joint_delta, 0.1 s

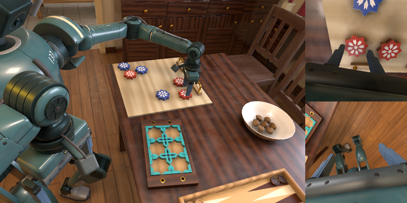R joints 114 55 -78 125 -60 107 -94, 310 -202 290, 0 0 -100, -18 -98 0, 110. L joints 77 62 -82 75 85 -86 -148, 505 452 55, 0 1 -100, -34 94 1, 57. Torso joints 304. Base. Camera 495 -372 701, -13 72 -68, 97 25 8

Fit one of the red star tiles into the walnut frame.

L488497499495498514499515 B500500500
